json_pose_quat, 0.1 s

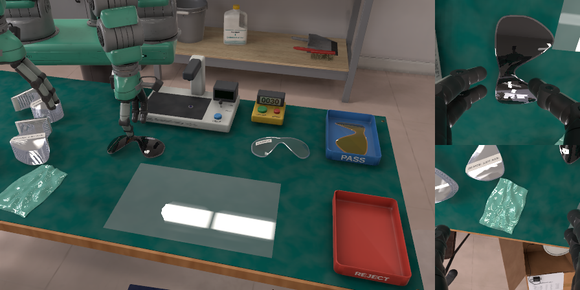R 671 0 209, 0 0 -100, 1 100 0, 126, tips 0 -75 146, 12 74 147, -12 74 147. L 554 210 69, 0 0 -100, 98 -20 0, 46, tips 0 32 146, 12 -31 147, -12 -31 147. Camera 1374 393 621, -80 3 -60, 3 100 1
{"right": {"position": [0.671, 0.000, 0.209], "rotation": [0.000, -0.007, -1.000, 0.000], "gripper": 0.126, "thumb": [0.000, -0.075, 0.146], "index": [0.012, 0.074, 0.147], "middle": [-0.012, 0.074, 0.147]}, "left": {"position": [0.554, 0.210, 0.069], "rotation": [0.003, -0.773, -0.634, 0.000], "gripper": 0.046, "thumb": [0.000, 0.032, 0.146], "index": [0.012, -0.031, 0.147], "middle": [-0.012, -0.031, 0.147]}}

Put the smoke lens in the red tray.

{"left": {"position": [0.554, 0.208, 0.067], "rotation": [0.000, -0.773, -0.635, -0.001], "gripper": 0.047}}
